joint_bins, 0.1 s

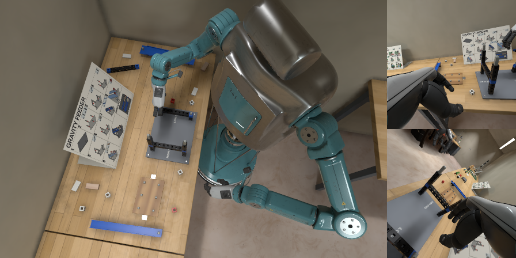R joints -6 26 6 133 46 -86 -33, 346 -247 200, 10 -7 -99, 65 76 1, 41, tips 15 18 124, 21 75 125, 4 75 125. L joints 25 70 -55 130 47 -33 54, 343 169 205, -14 -47 -87, -96 30 -1, 22, tips 15 -21 124, 16 -73 125, 6 -43 74. Torso joints 404. Base. Camera 553 238 1282, -24 -27 -93, -82 57 5

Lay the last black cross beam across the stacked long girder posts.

122 135 138 126 137 131 119 109 128 128 128 128 128 128 128 128 128 128 128 128 128 128 128 128 57 128 128 128 128 128 128 128 128 128 128 128 128 128
